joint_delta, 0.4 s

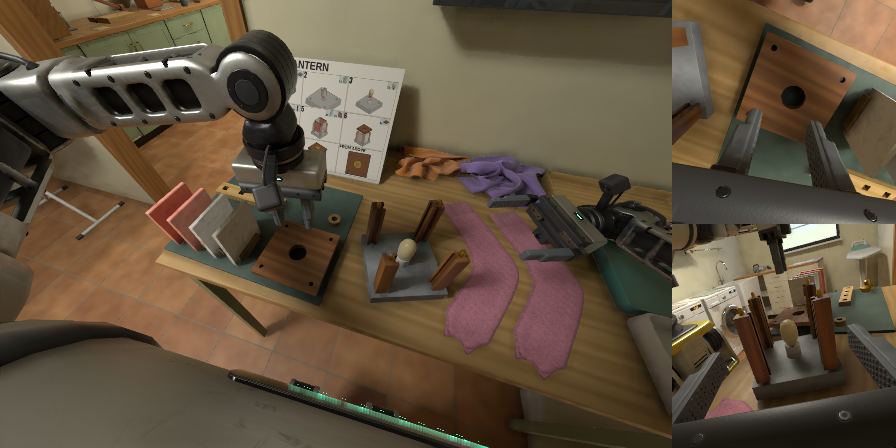R joints 57 49 -75 54 -16 101 -112, 437 -236 142, -28 96 -1, 96 28 0, 110. L joints 88 47 -81 129 94 -96 -93, 327 144 183, 0 -1 -100, -9 100 -1, 40. Torso joints 466. Base. Head 14 52. Camera 113 18 472, 60 15 -79, 24 -97 0

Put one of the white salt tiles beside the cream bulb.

R500500500501500500500500 L471672516495482504255500 B500500500
